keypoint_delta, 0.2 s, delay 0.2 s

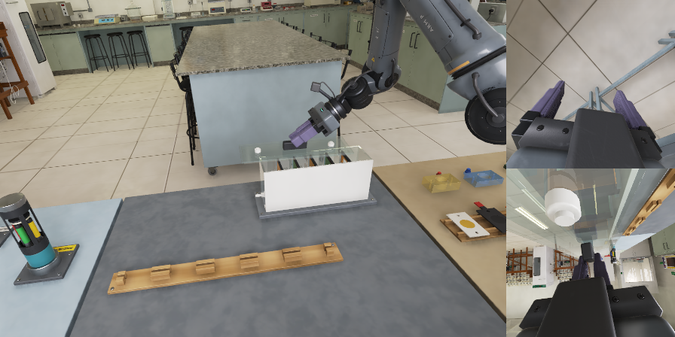R 98 393 827, -81 59 -5, 11 8 -99, 16. L 219 604 -22, 0 100 0, -70 0 71, 94. Base. Camera 1415, -3 50 86, 100 7 0

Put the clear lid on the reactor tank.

R553509505503501486499499517 L499500500 B500500500
